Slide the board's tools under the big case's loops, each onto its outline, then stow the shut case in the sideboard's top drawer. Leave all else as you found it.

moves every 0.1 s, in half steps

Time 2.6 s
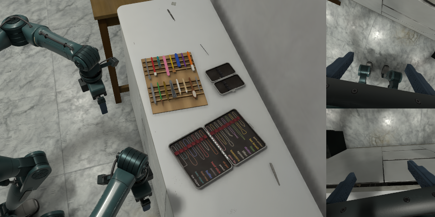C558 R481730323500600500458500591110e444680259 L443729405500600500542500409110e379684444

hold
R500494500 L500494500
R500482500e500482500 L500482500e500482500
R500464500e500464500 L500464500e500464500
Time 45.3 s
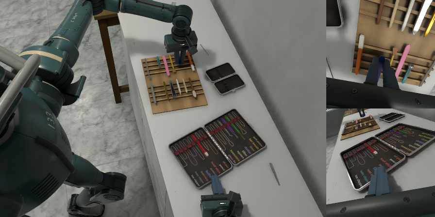C558 R540732334496540592600499504000e474697254 L516728448500600500402500479011e442664459

L511474419500492500500
L516488396500492500500
L516498389498490501500
Re498504501 L516504389497490500500e553478480
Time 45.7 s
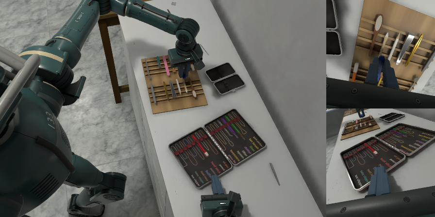C558 R540732334496540592600499504000e474697254 L519726426500600500404500472011e449661457

L516504389497490500500
L516502389497488500500
L514504388497488500500
L516504389497490500500
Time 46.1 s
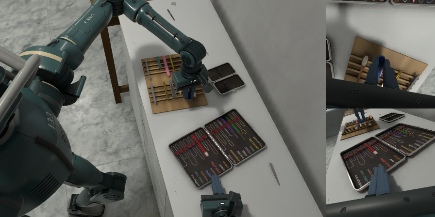C558 R540732334496540592600499504000e474697254 L522726403501600499406500465011e462657451

L516502389497490500500e571478450
L516504389499490498500e573476441
L516502389499490498500
L516504389497488500500
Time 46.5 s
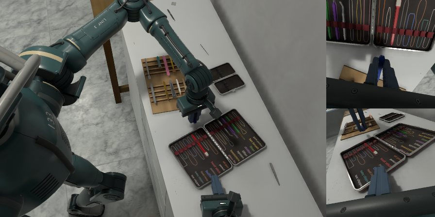C558 R540732334496540592600499504000e474697254 L525727383501600499409501459011e477652440

L517502391497488500500
L516504389498490501500
L515504392499490498500e554492417
L515508398499490498500e547496418
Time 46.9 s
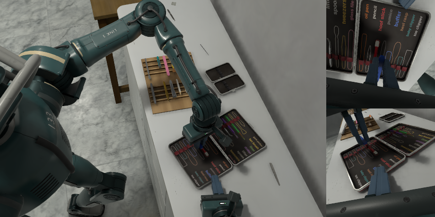C558 R540732334496540592600499504000e474697254 L529727360501600498412500452011e490651423

L513514412499492498500e538502426
L508530447
L504538479
L502528499
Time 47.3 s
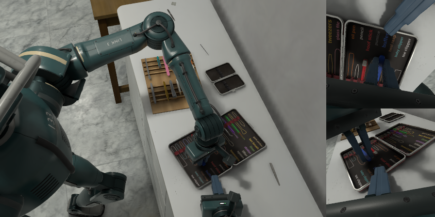C558 R540732334496540592600499504000e474697254 L530733347502600497414500448011e496654412

hold
hold
hold
L498508504
L495514509500498500500
